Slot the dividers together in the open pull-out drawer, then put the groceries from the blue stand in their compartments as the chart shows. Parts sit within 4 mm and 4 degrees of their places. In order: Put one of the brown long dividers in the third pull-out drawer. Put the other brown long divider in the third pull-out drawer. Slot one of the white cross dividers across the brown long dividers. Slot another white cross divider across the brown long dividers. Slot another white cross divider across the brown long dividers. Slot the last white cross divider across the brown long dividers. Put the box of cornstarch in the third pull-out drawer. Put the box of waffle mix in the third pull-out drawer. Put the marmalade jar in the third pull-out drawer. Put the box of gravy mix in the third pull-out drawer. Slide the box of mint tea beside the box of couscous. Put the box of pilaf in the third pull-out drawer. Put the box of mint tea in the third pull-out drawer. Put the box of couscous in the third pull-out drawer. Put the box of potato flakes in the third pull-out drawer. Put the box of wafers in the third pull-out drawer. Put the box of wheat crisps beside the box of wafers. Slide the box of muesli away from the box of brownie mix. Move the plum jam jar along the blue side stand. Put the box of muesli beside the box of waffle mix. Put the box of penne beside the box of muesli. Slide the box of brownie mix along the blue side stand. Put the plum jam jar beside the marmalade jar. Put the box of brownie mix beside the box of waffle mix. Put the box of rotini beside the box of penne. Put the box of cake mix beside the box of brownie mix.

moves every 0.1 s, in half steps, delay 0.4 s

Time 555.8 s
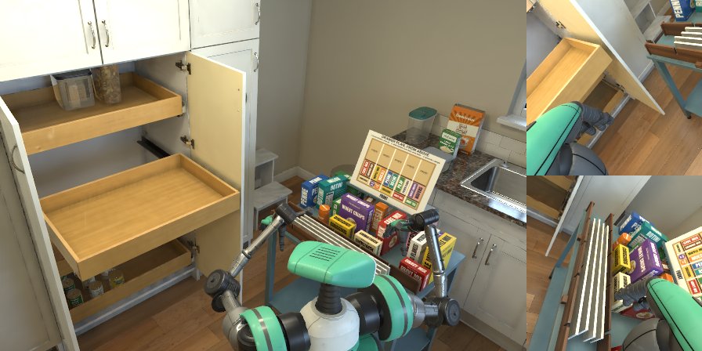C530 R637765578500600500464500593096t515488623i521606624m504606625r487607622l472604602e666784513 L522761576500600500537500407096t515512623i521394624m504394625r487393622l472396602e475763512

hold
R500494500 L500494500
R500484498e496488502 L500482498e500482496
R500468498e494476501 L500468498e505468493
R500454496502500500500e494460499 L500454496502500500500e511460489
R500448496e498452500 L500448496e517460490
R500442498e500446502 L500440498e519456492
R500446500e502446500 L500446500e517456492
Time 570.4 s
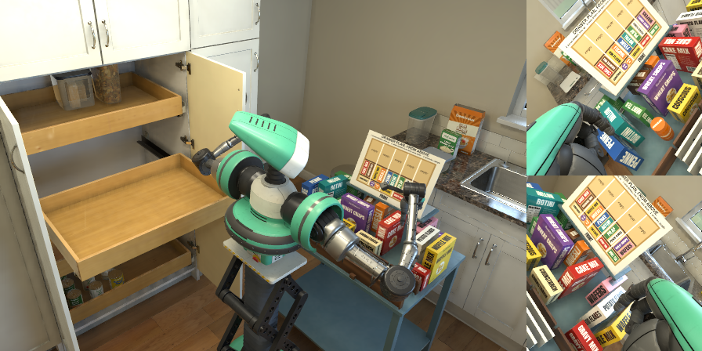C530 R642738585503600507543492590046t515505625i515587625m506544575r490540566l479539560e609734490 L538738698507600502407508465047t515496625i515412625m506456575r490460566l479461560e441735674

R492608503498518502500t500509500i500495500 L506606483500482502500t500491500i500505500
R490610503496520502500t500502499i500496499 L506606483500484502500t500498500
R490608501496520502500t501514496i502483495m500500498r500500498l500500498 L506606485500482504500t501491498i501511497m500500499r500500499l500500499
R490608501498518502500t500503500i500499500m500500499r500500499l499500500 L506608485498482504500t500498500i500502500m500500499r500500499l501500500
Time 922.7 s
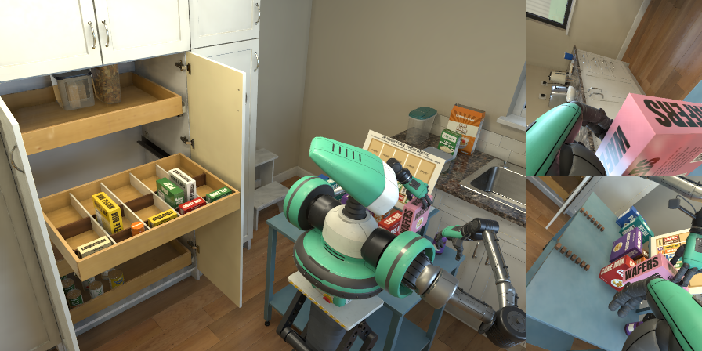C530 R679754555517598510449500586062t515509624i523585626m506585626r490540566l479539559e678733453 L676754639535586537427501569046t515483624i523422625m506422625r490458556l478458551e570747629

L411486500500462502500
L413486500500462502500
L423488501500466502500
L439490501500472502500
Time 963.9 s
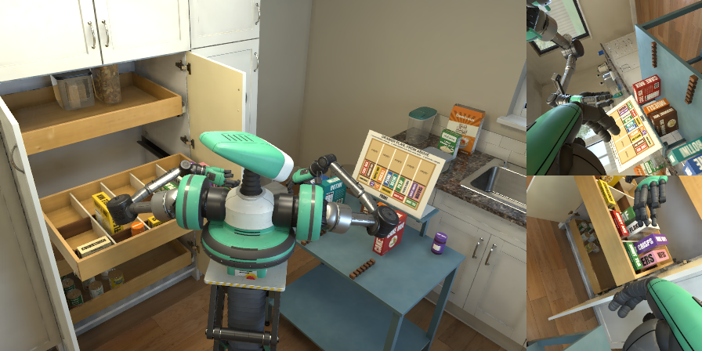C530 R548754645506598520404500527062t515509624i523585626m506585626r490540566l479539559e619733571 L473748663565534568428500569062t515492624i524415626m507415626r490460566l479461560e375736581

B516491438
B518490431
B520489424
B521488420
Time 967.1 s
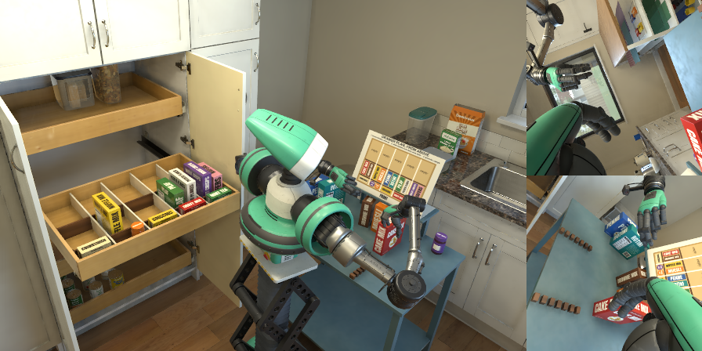C530 R634754586519598507464500593062t515509624i523585626m506585626r490540566l479539559e616733485 L619758667593534511488501599061t515491624i524416626m507415626r490460566l479461560e489744688

L577548549500462500500
L579546549500462498500
L579548549500460498500
L575552549502462500500
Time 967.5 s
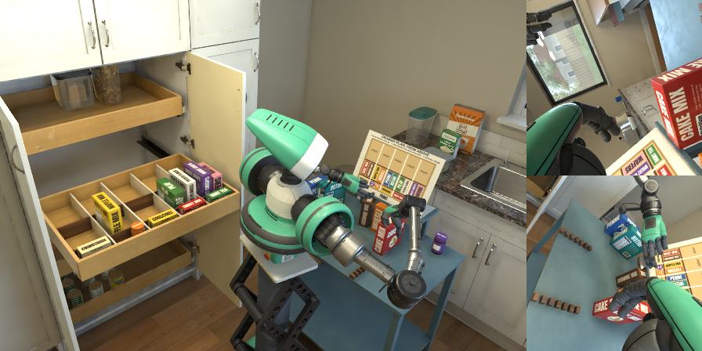C530 R635754586519598507464500593062t515509624i523585626m506585626r490540566l479539559e616733485 L633766677588534533464501593061t515491624i524416626m507415626r490460566l479461560e498747687

L568558542500464500500
L545556529500476500500
L520552514500488500500
L505532507502494500500
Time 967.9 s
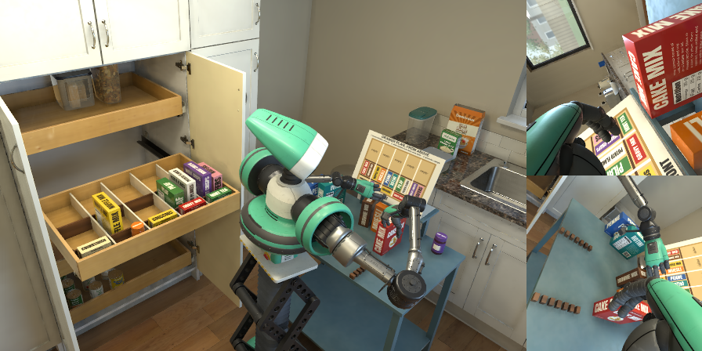C530 R635754586519598507464500593062t515509624i523585626m506585626r490540566l479539559e616733485 L649776688576534555441501581061t515491624i524416626m507415626r490460566l479461560e513756681

hold
hold
hold
hold
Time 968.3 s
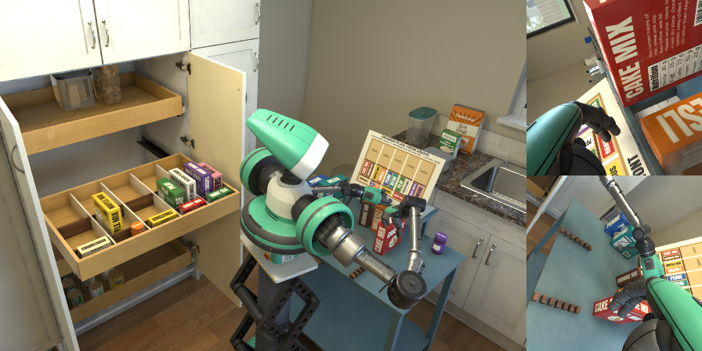C530 R635754586519598507464500593062t515509624i523585626m506585626r490540566l479539559e616733485 L657787693567535565430501572061t515491624i524416626m507415626r490460566l479461560e524764670

hold
hold
L502500500
hold
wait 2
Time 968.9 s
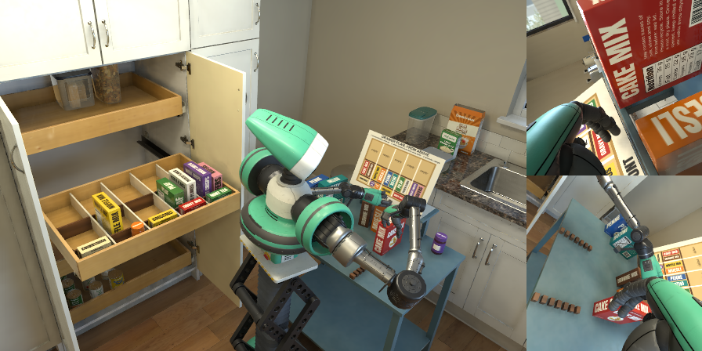C530 R635754586519598507464500593062t515509624i523585626m506585626r490540566l479539559e616733485 L657787693567534566429500571061t515491624i524416626m507415626r490460566l479461560e525766669

L500526500500502500500
L500554500
L500572500
L500570496500502500500
L500564498
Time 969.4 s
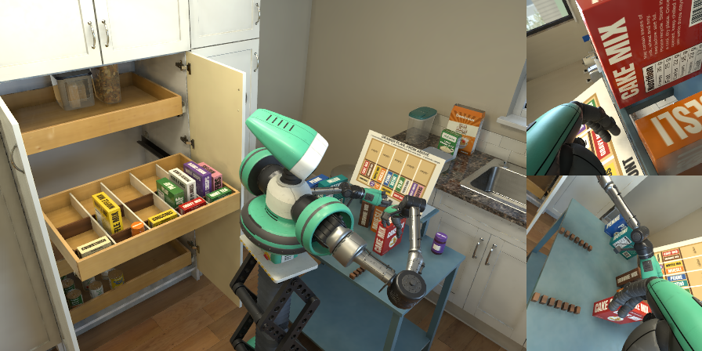C530 R635754586519598507464500593062t515509624i523585626m506585626r490540566l479539559e616733485 L657788693567534566429500571061t515491624i524416626m507415626r490460566l479461560e525765669

L498562502
L498558502498500500500
L498554502
L498552502
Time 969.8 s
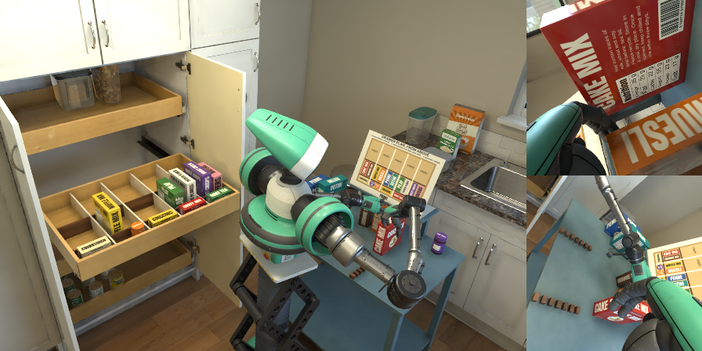C530 R635754586519598507464500593062t515509624i523585626m506585626r490540566l479539559e616733485 L658801692568534565431500572059t511489624i524416626m507415626r490460566l479461560e528764669

L498552502t501502500
L500548500
L500544500
L500528500
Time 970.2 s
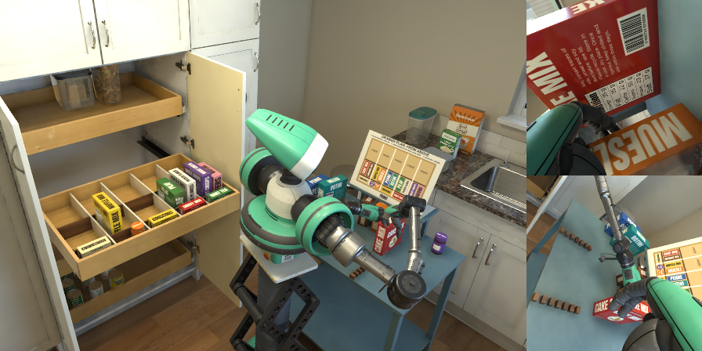C530 R635754586519598507464500593062t515509624i523585626m506585626r490540566l479539559e616733485 L657812692568534565431501572059t515490624i524416626m507415626r490460566l479461560e530763669

hold
hold
hold
Lt500495500i500505500m500505500
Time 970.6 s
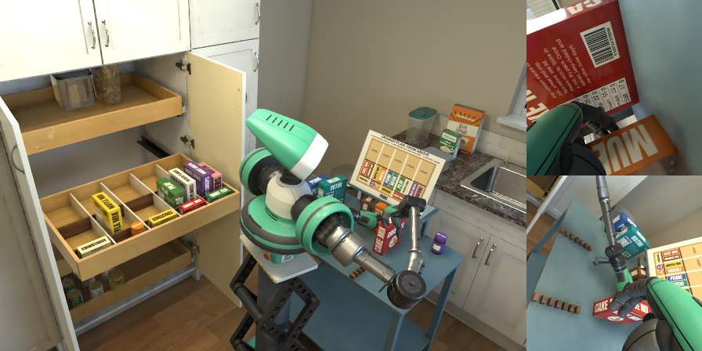C530 R635754586519598507464500593062t515509624i523585626m506585626r490540566l479539559e616733485 L657822692568535565431501572060t515491624i524416626m507415626r490460566l479461560e536762667

hold
Lt499495500i500501500m500505500
Lt499496500i500498500m500499500
Lt500501500
Lt501486498i499509499m499509498r500500499l500500498
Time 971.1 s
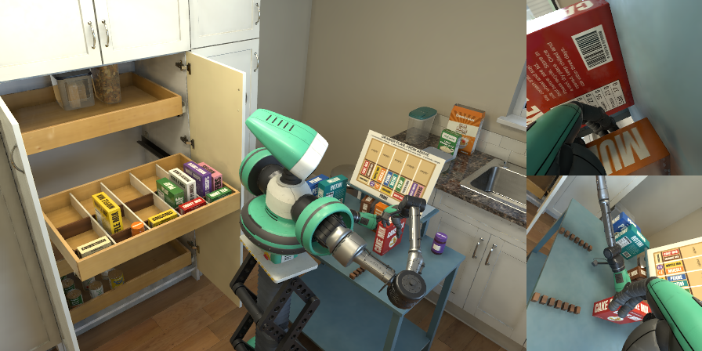C530 R635754586519598507464500593062t515509624i523585626m506585626r490540566l479539559e616733485 L657823692568535565431501572059t516490624i524417626m507416626r490460566l479461560e537761666

Lt502469493i499518498m499518496r500500497
Lt504458486i498523496m499523493l501500497
Lr500500497
Lt504457485i498523495m499523493r500500497l501499497
Lr500500497
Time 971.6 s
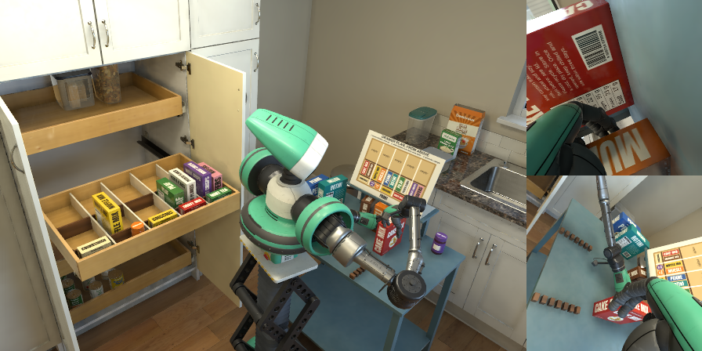C530 R635754586519598507464500593062t515509624i523585626m506585626r490540566l479539559e616733485 L657823692568535565431501572051t515485624i524419625m507419626r490460566l479461560e537761666

Lr500500497l500500498
Lr500499497l500500498
hold
Lt504457484r500499498l500499498
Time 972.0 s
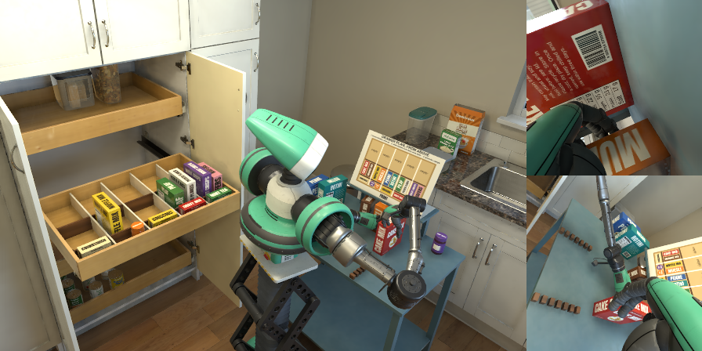C530 R635754586519598507464500593062t515509624i523585626m506585626r490540566l479539559e616733485 L657823692568535565431500572047t515483624i524421625m506421625r490460561l479461556e537761666

hold
L493498493
L480498482r500499499l500499499
L467498470
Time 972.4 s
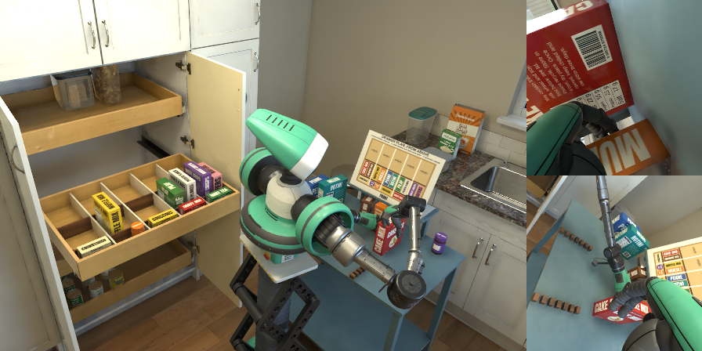C530 R635754586519598507464500593062t515509624i523585626m506585626r490540566l479539559e616733485 L657823692568535565431500572047t515483624i524421625m506421625r490459558l479460553e537761666

L460498463
L458498461r499499499l500499499
L458498461
L458496461
L458496461
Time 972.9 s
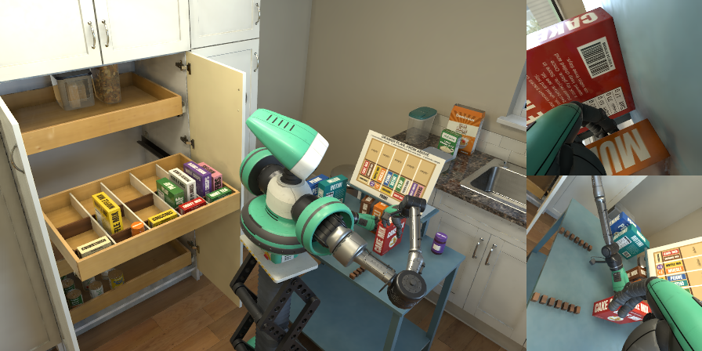C530 R635754586519598507464500593062t515509624i523585626m506585626r490540566l479539559e616733485 L653823688568535565431500572047t515483624i524421625m506421625r490458557l478459552e527768665

L458498461
L458498459
L457498457
L457496459e453522452
